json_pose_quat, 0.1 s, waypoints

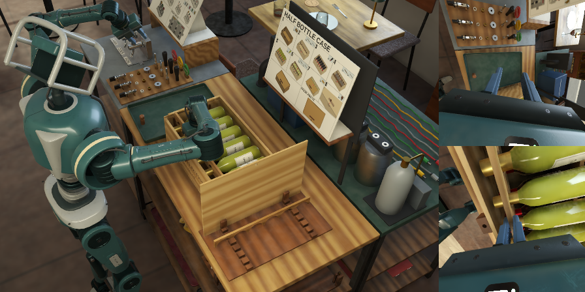R 454 -114 167, -1 0 -100, 99 -12 -1, 7. L 488 354 390, 52 11 -84, 80 -41 44, 40. Base. Camera -239 -1199 1483, 41 56 -72, 81 -59 0
{"right": {"position": [0.454, -0.114, 0.167], "rotation": [0.001, -0.749, -0.663, 0.003], "gripper": 0.007}, "left": {"position": [0.488, 0.354, 0.390], "rotation": [0.102, 0.800, 0.531, 0.260], "gripper": 0.040}, "base": [0.000, 0.000, 0.000]}

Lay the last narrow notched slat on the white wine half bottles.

{"right": {"position": [0.454, -0.114, 0.152], "gripper": 0.000}, "left": {"rotation": [0.104, 0.800, 0.531, 0.261]}, "base": [0.000, 0.000, 0.001]}
